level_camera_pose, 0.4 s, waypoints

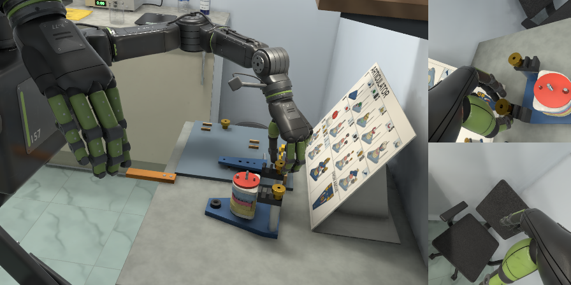R -128 266 457, 0 100 0, 73 0 -68, 96, tips 15 -12 123, 21 106 124, 4 106 125, -13 107 122, -28 104 102. L 185 522 843, 0 100 1, -50 -1 87, 30, tips 16 -24 125, 23 -69 126, 6 -69 125, -10 -41 63, -21 -39 57. Base. Camera 645, 3 49 87, 100 -7 0
R468566364500600500573500432096t500500500i500500500m500500500r500500500l500500500 L546630461500600501450499587030t500500500i500500500m500500500r500500500l500500500 B500500500

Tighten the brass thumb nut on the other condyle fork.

L546630461500600501448499585030r500501503l500500503
